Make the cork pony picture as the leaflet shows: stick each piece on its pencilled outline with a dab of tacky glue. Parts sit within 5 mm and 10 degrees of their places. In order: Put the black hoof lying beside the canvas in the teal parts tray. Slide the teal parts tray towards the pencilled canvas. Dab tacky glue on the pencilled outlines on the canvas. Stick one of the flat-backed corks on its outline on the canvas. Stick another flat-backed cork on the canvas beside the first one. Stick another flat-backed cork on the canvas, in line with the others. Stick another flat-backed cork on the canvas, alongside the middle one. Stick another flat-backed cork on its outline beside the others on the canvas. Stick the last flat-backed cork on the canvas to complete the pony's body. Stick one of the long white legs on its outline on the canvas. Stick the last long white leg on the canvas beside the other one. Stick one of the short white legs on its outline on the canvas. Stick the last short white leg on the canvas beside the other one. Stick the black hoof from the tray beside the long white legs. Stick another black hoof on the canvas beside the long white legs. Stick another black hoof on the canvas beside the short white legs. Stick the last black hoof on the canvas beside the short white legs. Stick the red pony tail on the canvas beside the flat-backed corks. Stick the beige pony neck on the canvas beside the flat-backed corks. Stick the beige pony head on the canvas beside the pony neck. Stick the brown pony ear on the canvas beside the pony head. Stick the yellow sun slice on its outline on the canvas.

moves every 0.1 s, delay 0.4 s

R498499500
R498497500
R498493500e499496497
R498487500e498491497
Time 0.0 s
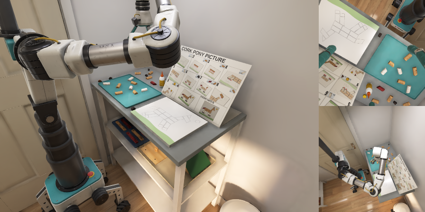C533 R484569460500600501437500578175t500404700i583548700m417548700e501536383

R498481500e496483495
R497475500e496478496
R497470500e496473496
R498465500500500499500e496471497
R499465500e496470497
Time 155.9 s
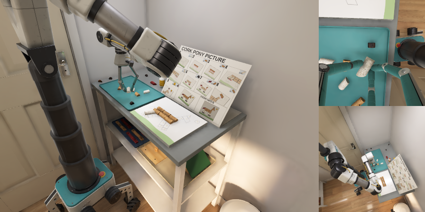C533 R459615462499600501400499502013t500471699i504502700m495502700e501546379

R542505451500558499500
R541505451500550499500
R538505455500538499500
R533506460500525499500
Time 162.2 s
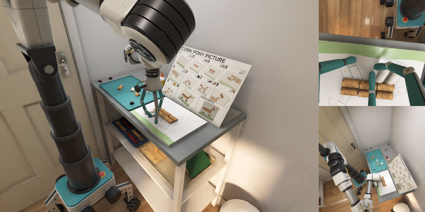C533 R493623415501600501477500597033t500454699i510506700m491506699e498515333

hold
R497498505
R495497511500501500500
R491495525500505500500
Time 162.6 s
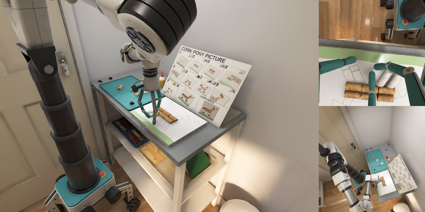C533 R492622412501600501477500597033t500454699i510506700m491506699e497510331

R487492537500511500500
R482490551500523500500
R479488562500535500500
R477489570500545500500e498566554
R476490574500552500500
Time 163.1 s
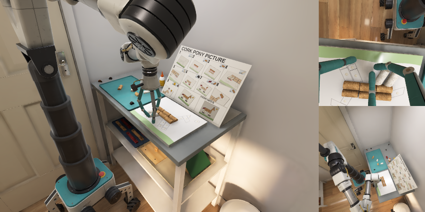C533 R491621415501600500478500598033t500454699i510506700m491506699e498513332

R475492575499555500500
R474495576500557500500
R474498576500557499500
R473502575500558499500
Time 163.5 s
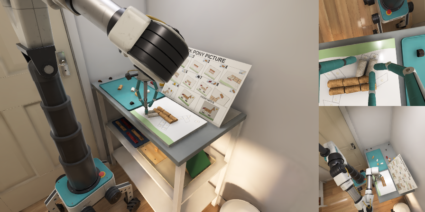C533 R485618432500600500510500600033t500454699i510506700m491506699e497532344

R474505574500557499500e474538575
R475509572500555500500e475528571
R478511568500548499500e475521565
R479511562500540500500e472518559
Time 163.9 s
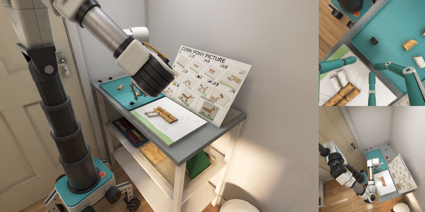C533 R476617459500600499570500571033t500454699i510506700m491506699e490557374

R482512553501528499500
R484513542501518499500
R489513528
R494511515
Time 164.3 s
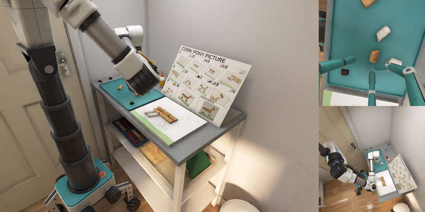C533 R468620482500600499598500520033t500454699i510506700m491506699e481566397

R497508506
hold
hold
hold
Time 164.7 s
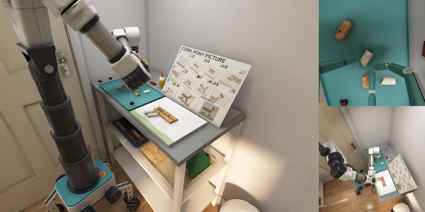C533 R464624495500600499600500500033t500454699i510506700m491506699e476568406

hold
R498506499t500503501i498498500m501499501
R498513498500501500500t500505501i496497500m503498501
R498515498t500505500i496498500m504497500
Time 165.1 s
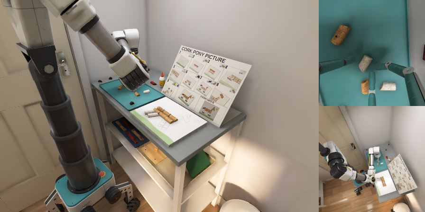C533 R464626496500600499600500500033t500454699i510506700m491506699e475569407

R498512499t500505500i495498500m505497500
Rt500505500i496498500m505497500
Rt500505500
Rt500505500
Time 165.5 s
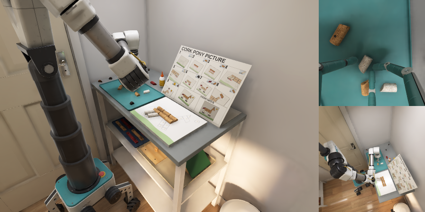C533 R463629496500600499600500499025t500458700i506503700m493504700e474569406

R498503500t500505500
Rt500505500m503499499
Rt500505500
Rt500505500
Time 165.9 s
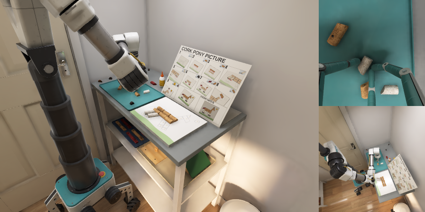C533 R464630496500600499600500499018t500465700i505502700m495502700e474569406

Rt500501500m503499499
Rt500505499i492496497m508496497
Rt500509497i487493494m513493494
Rt500511497i484492493m516492493
hold
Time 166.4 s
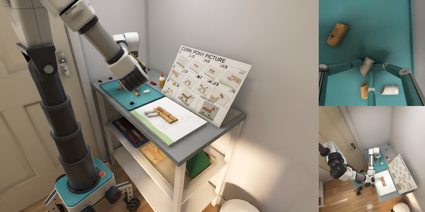C533 R464630496500600499600500499013t500471700i504502700m495502700e474569406

R498499499t500507498i488493495m513494495
R498493498t500506499i490494496m511495496
R501486492500499500500t500504499i491495497m509495497
R507477481500497500500i492496497m508496497
R514474465500488500500t500503499i493496497m507496497
R521474450500475500500m507497497e535481452
R526477441500461500500t500503500i493497498m507497498e543471442
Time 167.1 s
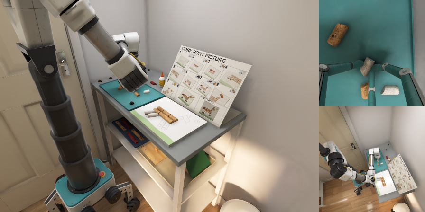C533 R463630496500600499600500499012t500472699i504502699m495502699e474569406

R526481438500449500500i494497498m506497498e546462438
R525484439499441500500
R524486440499437500500
R524488440499436500500t500503499
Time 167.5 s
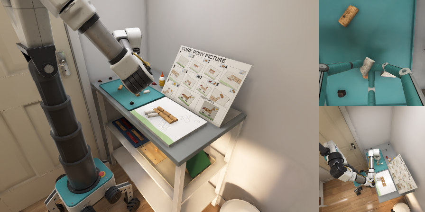C533 R468622485501600500599500514013t500471699i504502700m495502700e479567398

R524491440499435500500m506498498
R524494440499435501500
R524496440499435501500i494498498
R525498440499435500500
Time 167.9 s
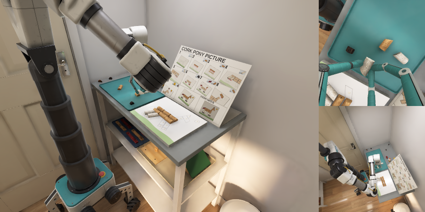C533 R478617463501600500565499576013t500471699i504502700m495502700e496551374

R525500439499436500500
R525502439500436500500
R525503440500436501500
R525504442500440500500
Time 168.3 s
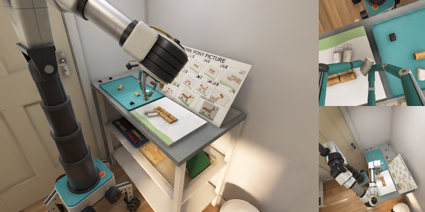C533 R486616446501600500509500600013t500471699i504502700m495502700e501538360

R525504443500448500500
R523505447500460500500
R520507452500472500500
R515508464500484500500
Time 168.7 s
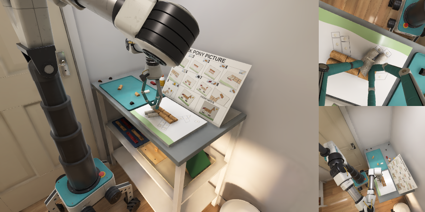C533 R495617427500600501443499582013t500471699i504502700m495502700e502520343

R509510476500492499500
R504509488
hold
hold
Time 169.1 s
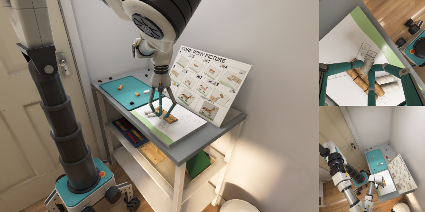C533 R503619411500600501413499550013t500471699i504502700m495502700e499505332

R499500500
hold
hold
hold
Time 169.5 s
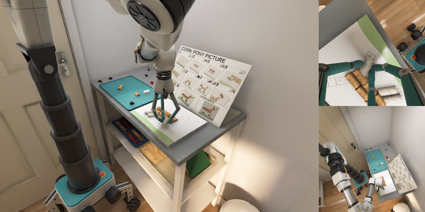C533 R505622407500600501411500546013t500471699i504502700m495502700e498501330

R499505501500501500500t500504500i492496497m508496497
R499510501500502500500t500509498i487493494m513493494
R500512503
R502510504t500509498i486493494m514493494
R501506504t500509498
R501504503
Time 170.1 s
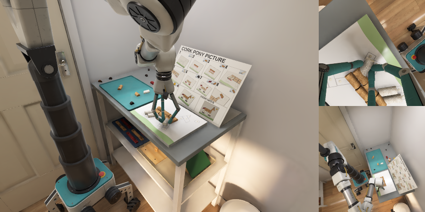C533 R505623407500600501412500547012t500472699i504502700m495502700e498502330

R500502502
R499502501
hold
hold
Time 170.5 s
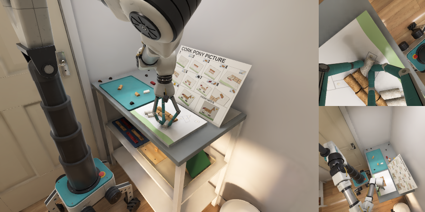C533 R506626408500600501412500548011t500473699i504501700m496502700e499505331

hold
Rt500494501i502502500m499502500
hold
Rt500493501m499501500
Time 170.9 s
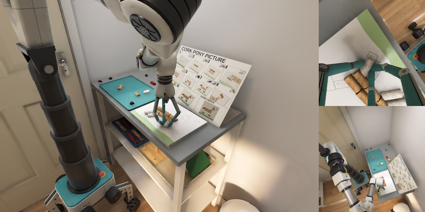C533 R506627408500600501412500548011t500473699i504502700m496502700e499506331

Rt500495500
Rt500495500
Rt500495500
Rt500495500
hold
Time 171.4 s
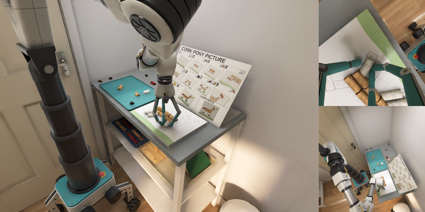C533 R506627408500600501412500548019t500466700i506503700m494503700e499506331

hold
Rt500499500
hold
hold
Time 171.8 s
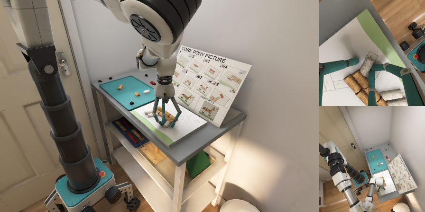C533 R506627408500600501412500548023t500460700i506503700m494503700e499506331

R497495501
R495489503
R494482508
R492478516500501500500
R489479531500503499500
R483482547500506499500
R478485564501510498500
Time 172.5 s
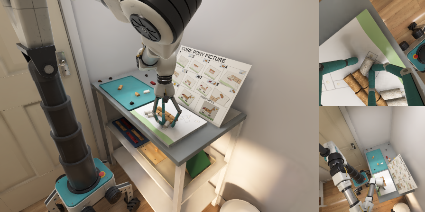C533 R506626408500600501412500548024t500458700i506503700m494503700e499505331

R475486576502515498500e512553547
R473488584502518497500e511559559
R472491588503520496500e508561569
R471495590503521496500
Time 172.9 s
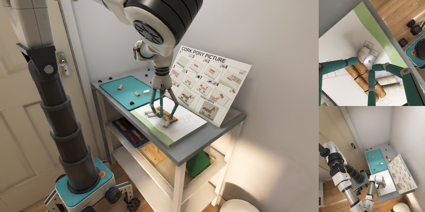C533 R503620416501600501413500550024t500458700i506503700m494503700e500508334

R470499590503521496500
R471504589504521497500
R471508586504520497500
R473511579504517497500
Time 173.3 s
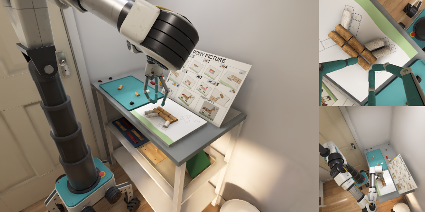C533 R494616444504600503425501566024t500458700i506503700m494503700e504532358

R476512570503513497500
R480513557502509498500
R485513545
R490513529501503499500
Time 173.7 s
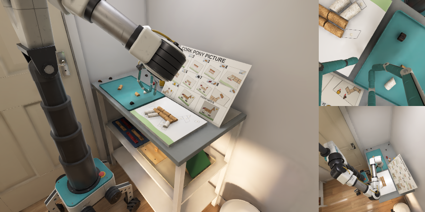C533 R486618472508600505442500582024t500458700i506503700m494503700e499549384

R494512515
R497509505
hold
hold
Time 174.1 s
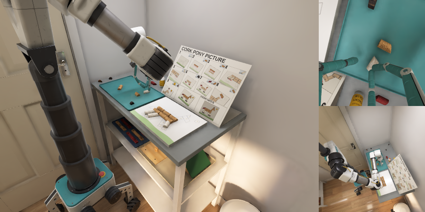C533 R480623491511599506451500587024t500458700i506503700m494503700e494555400

hold
hold
R499506501t500503500i497499500m503499500
R499513501t500505500i496498500m504498500
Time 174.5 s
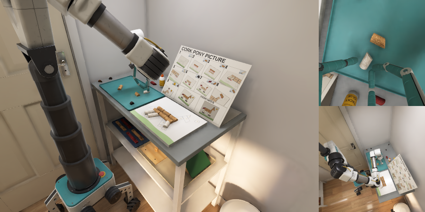C533 R479625493511599506452500588024t500458700i506503700m494503700e493555401

R499516501t500505500
R499513500t500505500
R499507500501500500500t500505500
Rt500506500
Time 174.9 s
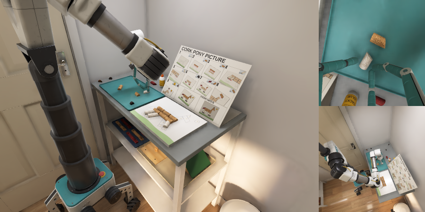C533 R479627493511599506452500588021t500461700i505503700m495502700e492556401

Rt500506500
Rt500506500
Rt500503499i496499499m506498498
Rt500507498i490496496m512495495
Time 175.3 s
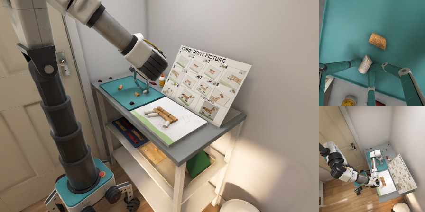C533 R479630494511599507451499587015t500468700i504501700m495501701e491557401

Rt500511497i485493494m517492493
Ri484493493m517492492
Rt500510497
hold
R499499499t500508498i487494495m514494494
R499494499t500506499i489496496m512495495
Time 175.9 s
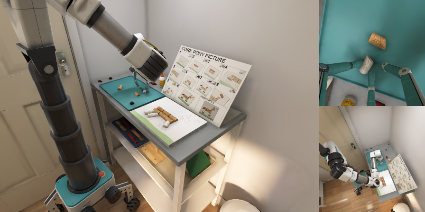C533 R479630494511599507451499587012t500471699i504501699m496501700e491557401

R501487493500501500500t500505500i491496497m511495496
R504478483500503500500t500504499i492497497m510496496
R508473469500511501500t500504499i492497497m509496496
R510473456500524503500m508496497
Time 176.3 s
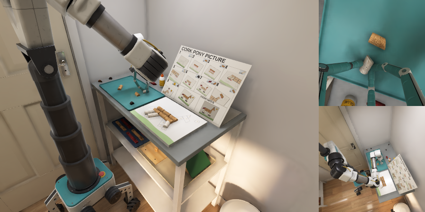C533 R479630493511599507451499587012t500471699i504501699m496501700e491557401

R513476448501538504500t500503500i493497498m508497497e505494452
R513480446501550505500i493498498
R514483446500557505500
R513486447499561505500m507497497
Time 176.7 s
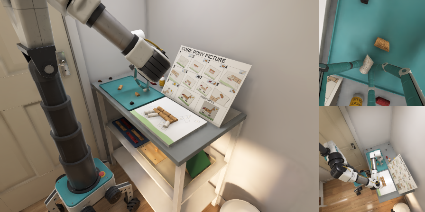C533 R481624488511599507457499590012t500471699i504501700m496501700e493555397

R514489448499562504500
R514491447498563503500
R514493447498563503500t500503499
R513495447497563502500
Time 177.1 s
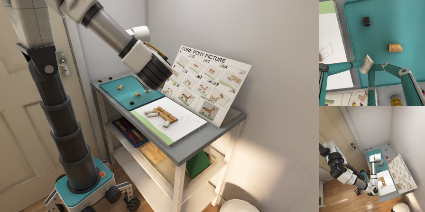C533 R485618468507600502517497598013t500471699i505501700m496501700e493555378

R513497447496562501500e489491454
R513500447496562500500i494498498e496481454
R514502447495562500500e496478455
R514504448495561499500e492481456
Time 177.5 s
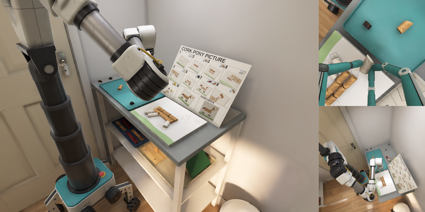C533 R489615454503600498570499571013t500471699i505501700m496501700e490555367

R513505449494557499500
R512506450494549498500
R511506453495538498500
R510508458497526498500
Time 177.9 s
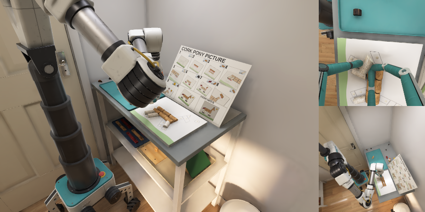C533 R494616435498600492600502503013t500471699i505501700m496501700e487550349

R508509467498516499500
R504511478
R501509489
R499506496
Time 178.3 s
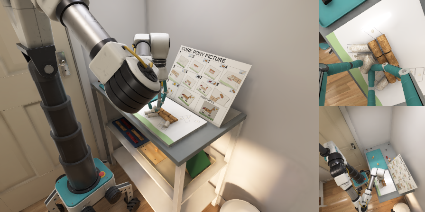C533 R498618420495599489590500457013t500471699i505501700m496501700e482545338

hold
hold
hold
R498507500t500504500i492497497m509496497
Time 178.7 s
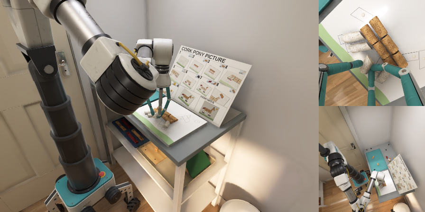C533 R499622414494599488587499451013t500471699i505501700m496501700e481543334

R498514500501499499500t500508498i487494494m514493494
R498516500t500509498i486493494m515493494
R498513500t500509498m515492493
R499507500i486493494
R499503500
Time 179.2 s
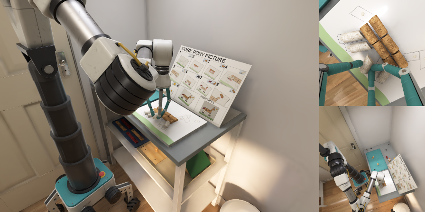C533 R499622414495599488587499451013t500471699i505501700m496501700e481543334

hold
hold
Rt500493501i502503500m498503500
Rt500492501
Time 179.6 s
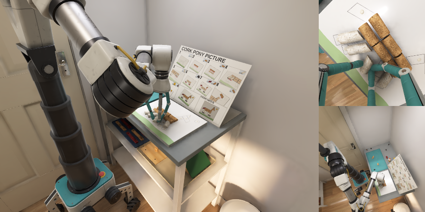C533 R499627414495599489588499452011t500472699i504501699m496501700e479545334

Rt500492501
Rt500492501i503503500m498502499
Rt500493501i503503500m498502499
Rt500493501i503503500m497502500
Rt500493500i503502500
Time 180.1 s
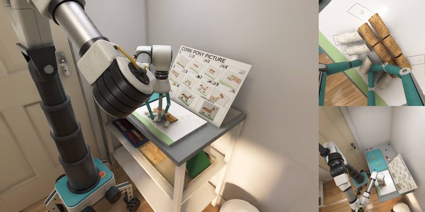C533 R499627414495599489588499452018t500467699i505502699m494503700e479545334

Rt500494500i502501501
Rt500495500
Rt500496499i501499501
Ri502499501
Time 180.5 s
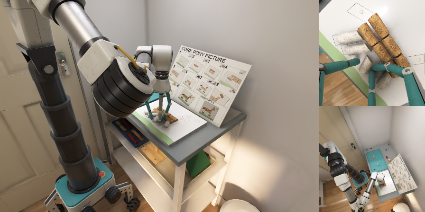C533 R499627414495599489588499452026t500462700i508505699m491505699e479544334

Rt500496499i502498501
Rt500498500
Rt500500501i503498501
R498495500t500501500i504499502
